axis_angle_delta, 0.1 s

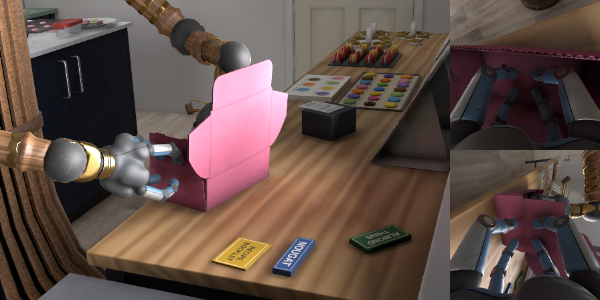R 580 -188 897, 24 89 -38, 76 8 65, 50, tips 0 -35 179, 35 0 179, 0 34 179, -35 0 179. L 622 -28 829, -10 -33 -94, -51 83 -24, 48, tips 0 33 178, 34 0 178, 0 -35 179, -33 0 179. Base. Camera 1238 -1339 1411, -38 86 -34, 92 39 -5

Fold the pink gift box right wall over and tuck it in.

right position: 0.4 1.4 -0.3; rotation: -0.97 0.23 0.00 3.0; gripper: 5.1; thumb: 0.0 0.0 -0.1; index: 0.0 0.0 0.0; middle: 0.0 0.0 0.1; ring: 0.0 0.0 0.0
left position: -0.1 0.0 -0.8; rotation: -0.97 -0.11 0.20 0.5; gripper: 6.1; thumb: 0.0 1.3 0.5; index: 0.0 0.0 0.0; middle: 0.0 0.0 0.0; ring: -0.8 0.4 0.3
base: 0.0 0.0 0.0
